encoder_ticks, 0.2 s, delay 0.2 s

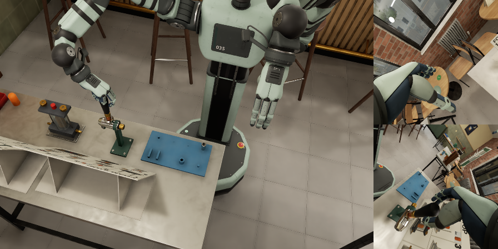R joints 145 34 -24 81 -51 -63 -76, 462 -374 292, 1 0 -100, 12 99 0, 41, tips 12 12 104, 20 66 105, 6 66 105, -8 34 55. L joints 156 5 44 65 62 -44 -31, 552 112 551, 0 0 -100, -100 0 0, 81, tips 13 10 103, 18 -89 104, 3 -89 105, -11 -90 102. Torso joints 833. Base. Camera 1042 43 1126, -56 -12 -82, -27 96 4
3700,2430,1774,2974,1464,1334,1179,41,12,12,104,20,66,105,6,66,105,-8,34,55,3828,2106,2545,2785,2756,1545,1690,81,13,10,103,18,-89,104,3,-89,105,-11,-90,102,833,0,0,2048

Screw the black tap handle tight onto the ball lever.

3494,2486,2090,2725,1410,876,944,41,11,13,104,20,66,105,6,66,105,-8,34,55,3829,2111,2548,2793,2756,1550,1692,81,13,10,103,18,-89,104,3,-89,105,-11,-90,102,835,0,0,2048
